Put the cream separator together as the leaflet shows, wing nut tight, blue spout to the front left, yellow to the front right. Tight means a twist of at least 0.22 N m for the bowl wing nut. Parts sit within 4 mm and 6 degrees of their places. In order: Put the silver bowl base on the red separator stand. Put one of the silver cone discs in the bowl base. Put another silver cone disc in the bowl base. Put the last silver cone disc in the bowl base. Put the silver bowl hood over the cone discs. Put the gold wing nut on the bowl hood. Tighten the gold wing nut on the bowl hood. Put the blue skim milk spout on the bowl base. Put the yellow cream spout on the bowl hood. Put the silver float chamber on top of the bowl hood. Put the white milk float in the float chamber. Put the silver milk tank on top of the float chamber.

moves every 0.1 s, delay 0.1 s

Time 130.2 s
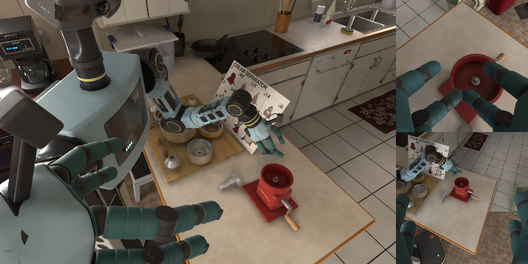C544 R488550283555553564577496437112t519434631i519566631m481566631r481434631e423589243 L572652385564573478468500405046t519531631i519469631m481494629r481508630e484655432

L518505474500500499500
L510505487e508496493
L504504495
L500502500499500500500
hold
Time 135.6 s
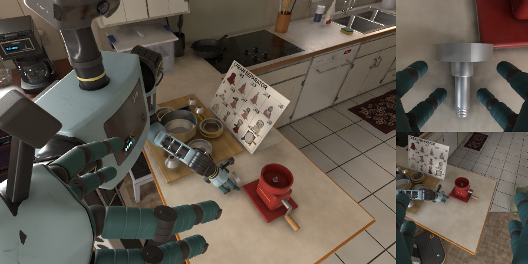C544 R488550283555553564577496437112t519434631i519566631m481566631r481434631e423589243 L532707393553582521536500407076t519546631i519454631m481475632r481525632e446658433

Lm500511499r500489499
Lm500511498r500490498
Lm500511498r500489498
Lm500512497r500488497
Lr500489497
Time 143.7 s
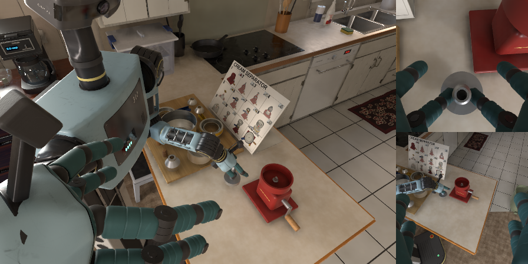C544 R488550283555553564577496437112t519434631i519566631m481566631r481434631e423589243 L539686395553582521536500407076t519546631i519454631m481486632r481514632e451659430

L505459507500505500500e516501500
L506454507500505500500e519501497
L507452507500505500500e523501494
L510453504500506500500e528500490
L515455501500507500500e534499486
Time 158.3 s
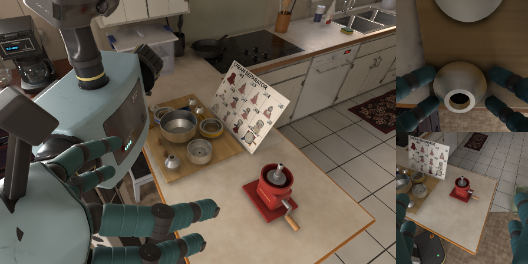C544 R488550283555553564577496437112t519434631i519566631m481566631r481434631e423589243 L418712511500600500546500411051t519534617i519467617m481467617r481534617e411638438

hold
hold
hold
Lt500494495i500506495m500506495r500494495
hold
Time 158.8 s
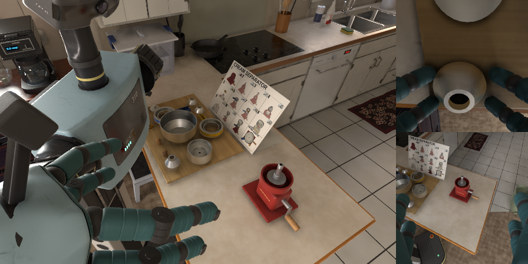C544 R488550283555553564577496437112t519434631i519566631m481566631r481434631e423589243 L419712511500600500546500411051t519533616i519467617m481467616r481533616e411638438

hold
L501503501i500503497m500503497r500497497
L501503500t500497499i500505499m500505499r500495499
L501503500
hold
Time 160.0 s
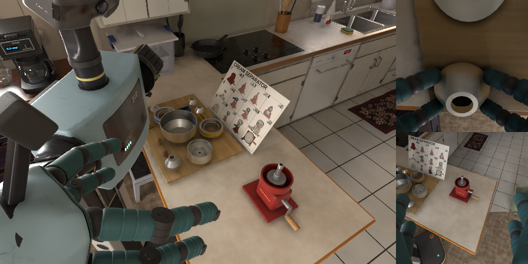C544 R488550283555553564577496437112t519434631i519566631m481566631r481434631e423589243 L418713511500600500546500411038t519527612i519473612m481473612r481527612e411639439

L501493501
L501489500
L500483500
L500477500t500498499i500504498m500504498r500496498
L500473500t500497499i500505498m500505498r500495498
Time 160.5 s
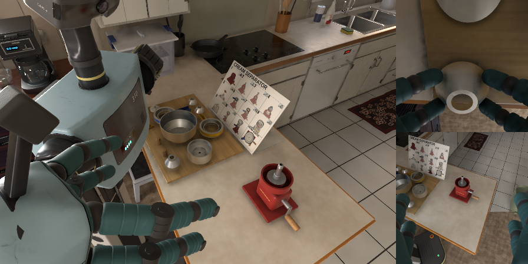C544 R488550283555553564577496437112t519434631i519566631m481566631r481434631e423589243 L419709511500600500546500411036t519526611i519474612m481474612r481526612e410638438

L500474500m500506498r500494498
L501481501t500496498i500506497m500506497r500493497
Li500507497m500507497r500492497
Lt500495498m500508496r500491496
Li500509496m500509496
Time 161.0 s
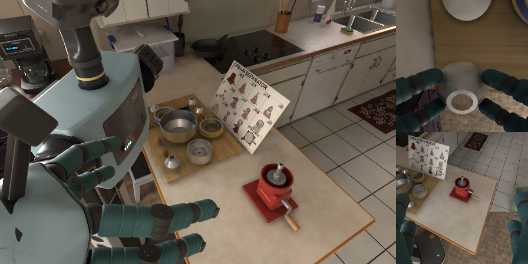C544 R488550283555553564577496437112t519434631i519566631m481566631r481434631e423589243 L418701512500600500546500411035t519526611i519474612m481474612r481526612e407635437

Lt500494498m500510496r500490496
Li500510495m500511495r500489495
Lt500493497i500511495r500488494
Li500512495m500512494r500487494e507509498
Le513515496
L504495501500501501500t500491496i500513493m500514493r500486493
L511487503500503501500
L522476508500507501500i500515492m500515492r500484491
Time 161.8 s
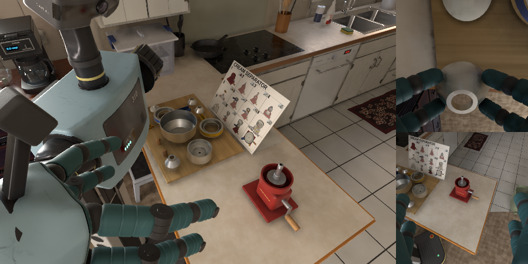C544 R488550283555553564577496437112t519434631i519566631m481566631r481434631e423589243 L419701512500600500546500411035t519526611i519474612m481474612r481526612e410638436

L533466512500511500500
L542459515500515500500t500490495i500516491m500517491r500483491
L546455516500516500500
L549454516499517500500t500489494i500518490m500518490r500482489
L550454515499517500500
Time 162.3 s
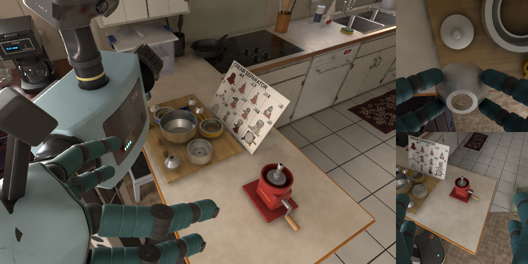C544 R488550283555553564577496437112t519434631i519566631m481566631r481434631e423589243 L432687516500600501531501405035t519526611i519474612m481474612r481526612e410637443

L553456512499518500500t500488494i500519489m500519489r500480488e508488538
L555458508500518500500t500487493i500520488m500520488
L558462501500519500500
L560467494500520499500t500486493i500521487m500521487r500479487
L562473487499520499500t500486492m500522486r500478486
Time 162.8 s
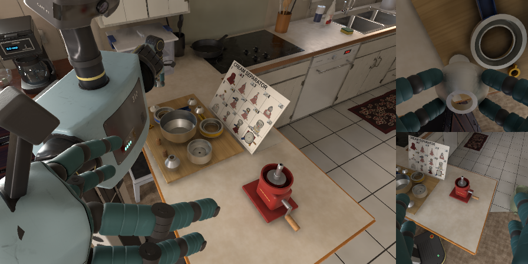C544 R488550283555553564577496437112t519434631i519566631m481566631r481434631e423589243 L454669520499600501506501400035t519526611i519474612m481474612r481526612e414633458

L563479480499520499500i500522486e519495527
L562485474499519500500e515489526
L561491469500519500500e516491523
L559497464499518499500e520495520
L558501461499517499500
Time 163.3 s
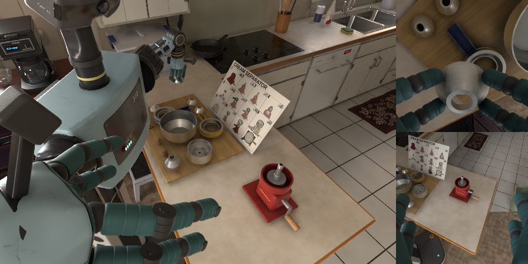C544 R488550283555553564577496437112t519434631i519566631m481566631r481434631e423589243 L480660512499600501478500402035t519526611i519474612m481474612r481526612e422629470

L557503459499517499500e526498519
L557504459499516499500e527490524
L557504458499516499500e531488525
L556505458499516499500e536490524
L556505458499517498500e542492521
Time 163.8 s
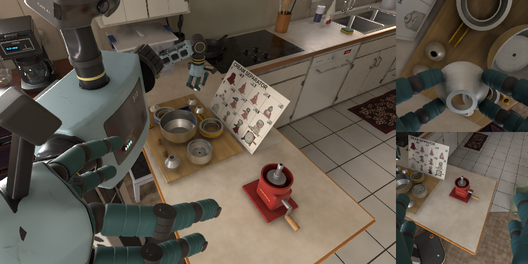C544 R488550283555553564577496437112t519434631i519566631m481566631r481434631e423589243 L504661496498600501455500411035t519526611i519474612m481474612r481526612e433627479

L556505458499517498500e547490520
L556504458499516499500
L556504458499516499500
L556504458499516499500
L555504458499517498500
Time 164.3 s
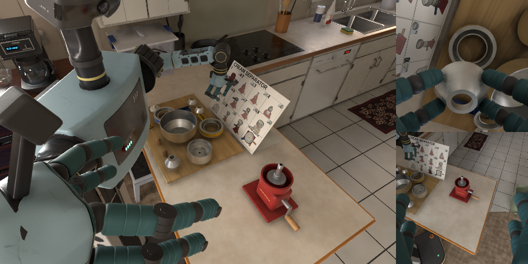C544 R488550283555553564577496437112t519434631i519566631m481566631r481434631e423589243 L530663476498600501433499426035t519526611i519474612m481475612r481526612e459619489

L548503463499515498500
L539502469499512498500
L530501474498510498500e537467500
L526500478498508498500e530493493
L529500472498510498500e531527482
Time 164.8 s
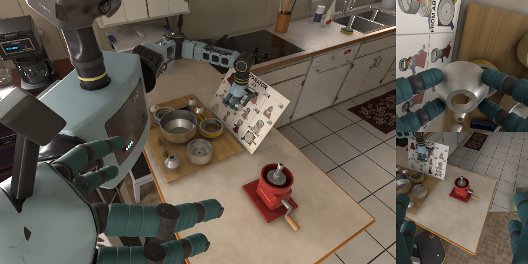C544 R489550283555553564577496437112t519434631i519566631m481566631r481434631e423589243 L547665462498600502420499440035t519525611i519475612m481475612r481525612e479604491

L536500460499513498500e539545470
L540500448499517499500
L539498440500519499500
L534496435500520499500
L528494433500520498500
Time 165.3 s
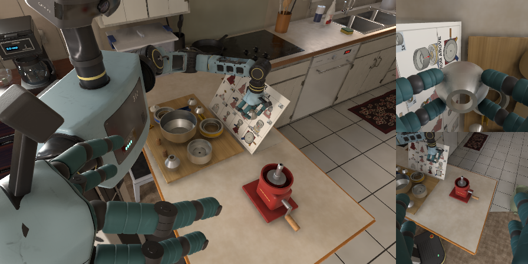C544 R488550284555553564577496437112t519434631i519566631m481566631r481434631e424589243 L560665447498600500411499455035t519525611i519475612m481475612r481525612e493619479

L521492433500520498500
L516491433500520499500
L512491432500520499500
L509491431500519499500e530496458
L506491431500519499500e528491459
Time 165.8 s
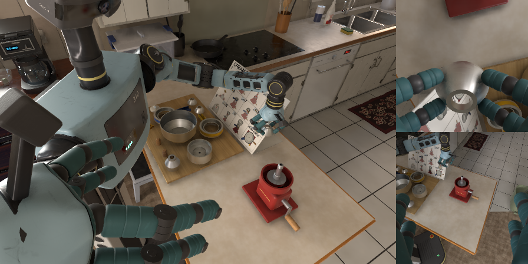C544 R488550283555553564577496437112t519434631i519566631m481566631r481434631e424589243 L570662419499600501402499482035t519525611i519475612m481475612r481525612e508624460

L505490431500519499500e526489457
L504490433499519499500
L503491435499518499500
L502496447499516500500
L501503461499513500500
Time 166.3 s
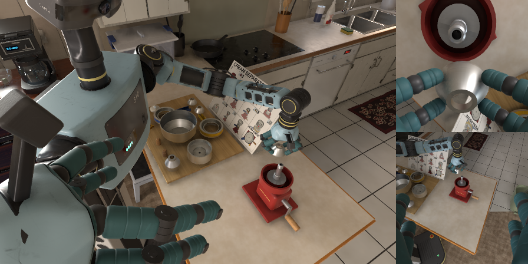C544 R488550283555553564577496437112t519434631i519566631m481566631r481434631e423589243 L573659390500600501400500510035t519526611i519475612m481475612r481525612e519621442

L501505478499508499500
hold
hold
L499500501
hold
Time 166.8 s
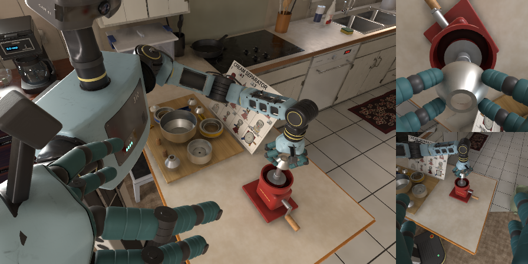C544 R488550283555553564577496437112t519434631i519566631m481566631r481434631e423589243 L573660379500600501402500521035t519526611i519474612m481474612r481525612e521620433

hold
hold
hold
L498499502t500486494m500523485r500478485
L497499502
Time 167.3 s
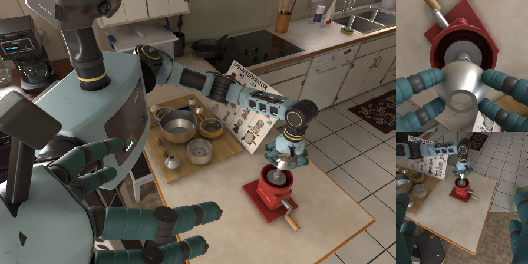C544 R488550283555553564577496437112t519434631i519566631m481566631r481434631e423589243 L573660379501600501402500521035t519526611i519474612m481474612r481525612e521620433

hold
hold
hold
L499508502499500500500
L499517502498500499500
L499526502
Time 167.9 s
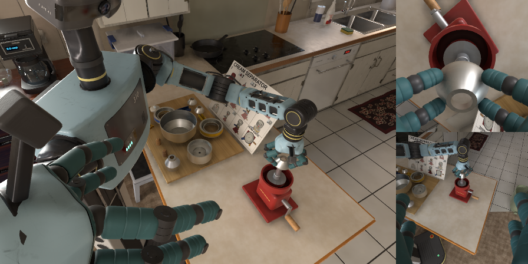C544 R488550283555553564577496437112t519434631i519566631m481566631r481434631e423589243 L573660379501600500402500521035t519526611i519474612m481474612r481525612e521620434

L499531502
L499533501
L499532501
L499527501
L499520501
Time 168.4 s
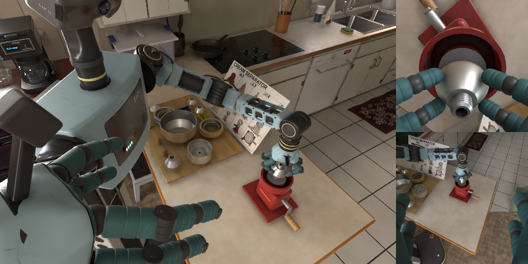C544 R488550283555553564577496437112t519434631i519566631m481566631r481434631e423589243 L573673379501600499402501521035t519526612i519474612m481475612r481525612e518625434

L499512501
hold
hold
hold
hold
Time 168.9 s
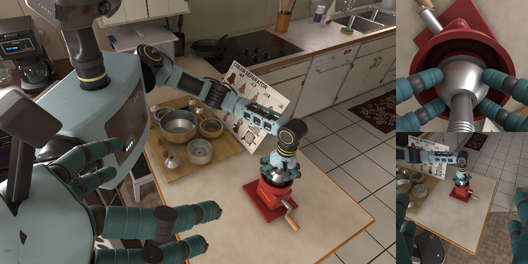C544 R488550283555553564577496437112t519434631i519566631m481566631r481434631e423589243 L573678379501600499402502521035t519526612i519474612m481474612r481525612e517627433

Lt500493497i500512494m500512494r500487494
Lt500500499i500501500m500499500r500501500
Lt500502502i500497503m500497503r500503503
Lt500505504i500493505m500494505r500506505
Lt500509508i500491507m500491507r500509507
Lt500508506i500492505m500493505
Li500495502m500495502r500505502
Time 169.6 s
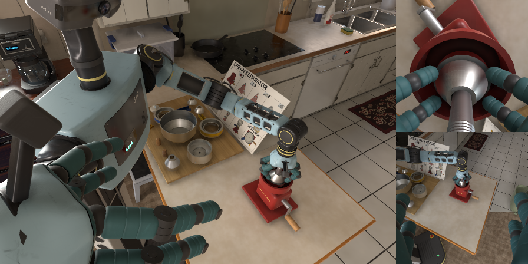C544 R488550283555553564577496437112t519434631i519566631m481566631r481434631e423589243 L573678379501600499402502521049t519533618i519467618m481468618r481532618e517627433

hold
Lt500501500m500498500r500502500
Li500499500
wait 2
L499495502
L499487502
L499473501
L499460501
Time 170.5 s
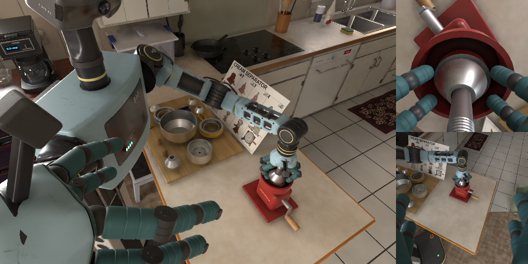C544 R488550283555553564577496437112t519434631i519566631m481566631r481434631e423589243 L573677379501600499402502521056t519536619i519464619m481464619r481536619e518626434

L499450501
L499446502
L499450502
L499459502e509480500
L499472501e508481501
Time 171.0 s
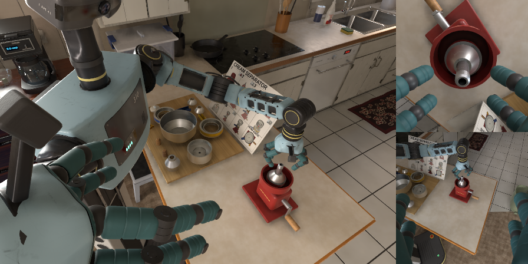C544 R488550283555553564577496437112t519434631i519566631m481566631r481434631e423589243 L573658379502600499402502521056t519536619i519464619m481464619r481536619e521621434

Le505488501
L499494502
hold
hold
hold
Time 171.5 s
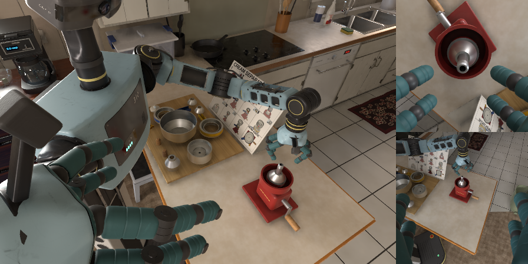C544 R488550283555553564577496437112t519434631i519566631m481566631r481434631e423589243 L573651379501600499402502521056t519536619i519464619m481464619r481536619e522616435

L499500501499500500500
L496503500497501501500
L492508499493504503500
L487514499488506505500
L482518499482508506500e485525516
L478520501476509506500e478532522
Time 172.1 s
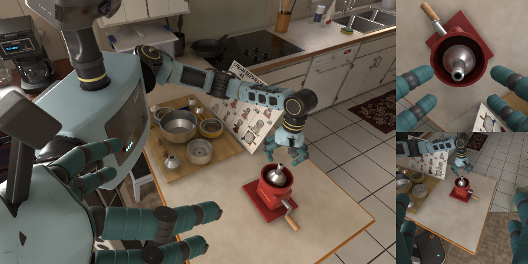C544 R488550283555553564577496437112t519434631i519566631m481566631r481434631e423589243 L570654378498600490403500525056t519536619i519464619m481464619r481536619e521618437

L475520504471510505500e470537528
L473517509468510502500e463537534
L472511516466508499500e455536539
L472505524466506495500e448532543
L472498532468505491500e442525545
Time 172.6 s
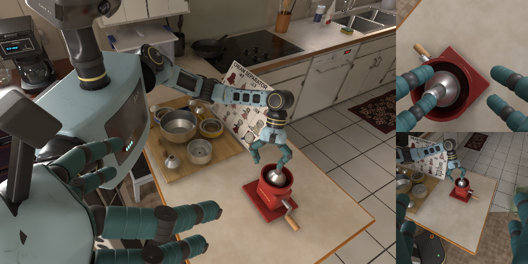C544 R488550283555553565577496437112t519434631i519566631m481566631r481434631e423589243 L559660381491584447408513537056t519536619i519464619m481463619r481536619e504636453

L473491538471504487500
L472482541475503483500
L471475540479502480500e439496546
L469470535484503478500e443487544
L468467528488505477500e449479540
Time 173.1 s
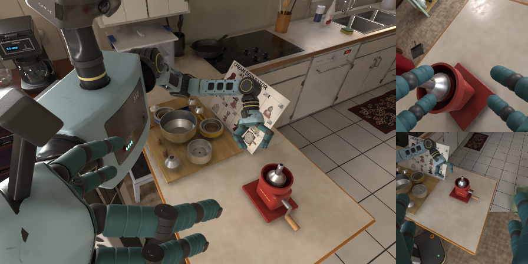C544 R488550283555553565578496437112t519434631i519566631m481566631r481434631e424589243 L549654394504563422416544531056t519536619i519464619m481463619r481536619e483639469

L467465519492507477500e456473535
L468466510494509479500e464470530
L469469502496509481500e472470525
L471473497497510484500e479472520
L474478494497509487500e485475516
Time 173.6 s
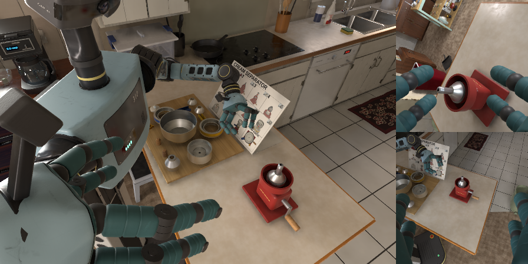C544 R488550283555553564577496437112t519434631i519566631m481566631r481434631e423589243 L535639400514551415439572533056t519536619i519464619m481463619r481536619e463627485

L478483493498508490500e490479512
L484488494498506494500e494486508
L490493496e497492504
L495497499499502499500e499496502
hold
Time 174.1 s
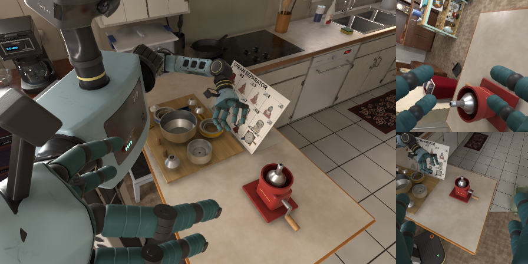C544 R488550283555553564577496437112t519434631i519566631m481566631r481434631e423589243 L529634398513548413448578536056t519536619i519464619m481463619r481536619e460621488

hold
hold
L500499509503499501500
L501499519507498502500
L503499534512496504500
L505499546516495505500
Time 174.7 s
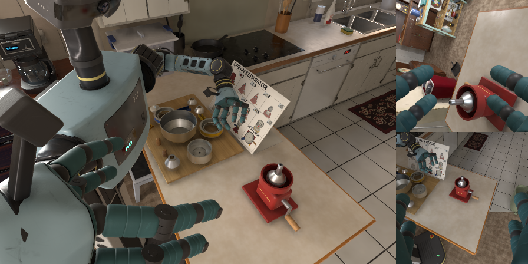C544 R488550283555553564577496437112t519434631i519566631m481566631r481434631e423589243 L529634400512550415447576537056t519536619i519464619m481463619r481536619e459620489

L506500556520493506500
L506501561521492507500
L504504565521491507500
L502506567520491508500e494491503
L499510568519490507500e489494502
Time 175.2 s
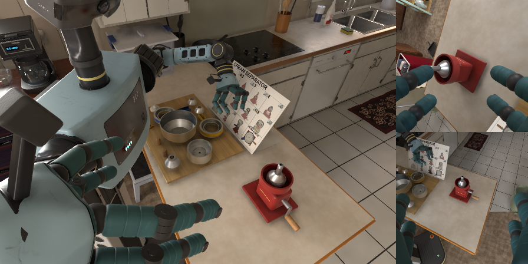C544 R488550283555553564577496437112t519434631i519566631m481566631r481434631e423589243 L532635422515571431438561549057t519536619i519464619m481463619r481536619e457618489

L496513568517489507500e485497500
L493517568514488505500e479502497
L490521567512487505500
L486525565509487503500
L482528563507486502500
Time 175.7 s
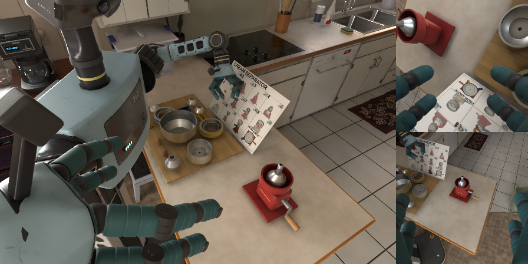C544 R488550283555553564577496437112t519434631i519566631m481566631r481434631e423589243 L531641451518585451425544550057t519536619i519464619m481463619r481536619e449618489

L479532561504485501500
L476535560501485501500
L475536558500485500500e474520479
L474537557500485500500e479520479
L474538555501485501500
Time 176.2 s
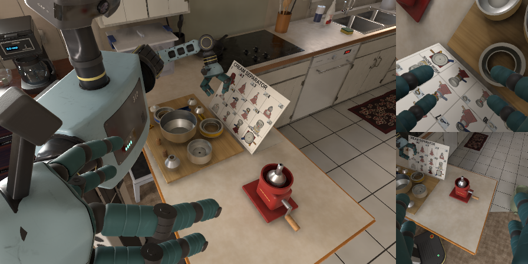C544 R488550283555553564577496437112t519434631i519566631m481566631r481434631e423589243 L523654476525587458416541535057t519536619i519464619m481463619r481536619e437624483

L473538555502484502500
L473538554503484504500
L472538554504484506500
L472538554506485508500
L472537554508485510500
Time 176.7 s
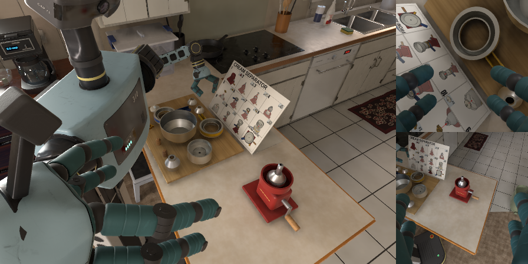C544 R488550283555553564577496437112t519434631i519566631m481566631r481434631e423589243 L513670499531589466409538516057t519536619i519464619m481463619r481536619e431628477

L473536553510485512500
L473535552511485514500e510500505
L473534550512485516500e514501506
L474533548512486517500
L476533545512486517500
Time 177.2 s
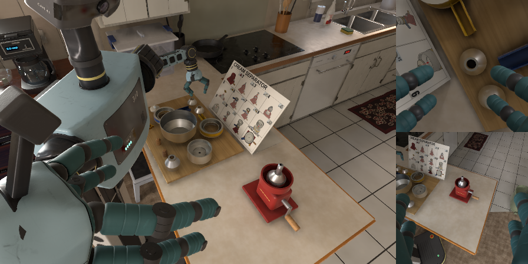C544 R488550283555553564577496437112t519434631i519566631m481566631r481434631e423589243 L500686523519597484402519498057t519536619i519464619m481463619r481536619e436627480

L479532541512487516500
L484529531510489513500
L489524520508492510500
L494516509
hold
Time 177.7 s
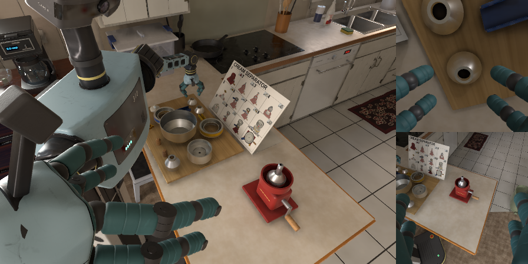C544 R488550284555553564577496437112t519434631i519566631m481566631r481434631e423589243 L493698537503600497401502484057t519536619i519464619m481463619r481536619e442627483

hold
L499500500501500501500
hold
hold
Lt500499499i500503499m500503499r500497499
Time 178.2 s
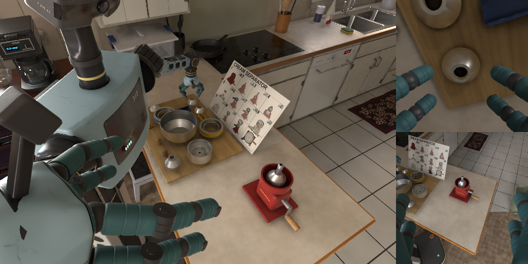C544 R488550283555553564577496437112t519434631i519566631m481566631r481434631e423589243 L492700538500600500401500483057t519536619i519464619m481463619r481536619e443627483

Lt500494499i500510498m500510498r500490498
Lt500498499i500504499m500504499r500496499
Lt500494498i500509497m500510497r500491497
L500504500t500500499i500500499m500500499r500500499
L500511500t500501499i500496499m500496499r500504499
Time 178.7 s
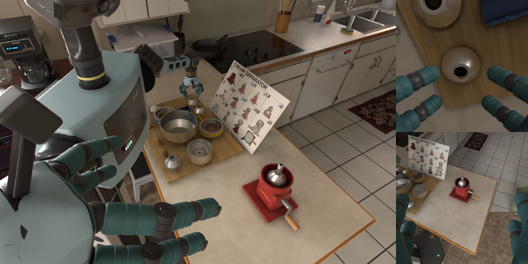C544 R488550284555553564577496437112t519434631i519566631m481566631r481434631e423589243 L493700538500600500401500483044t519531617i519471617m481472617r481529617e443627483

L500519500m500494500
L500525500
L500526500
L500523499
L500518499
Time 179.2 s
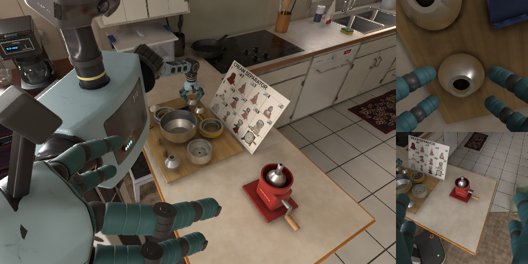C544 R488550284555553564577496437112t519434631i519566631m481566631r481434631e423589243 L493708538500600499401500483050t519533617i519467616m481467617r481533616e446629482

L499514499
L500510500
hold
hold
Lt500501500
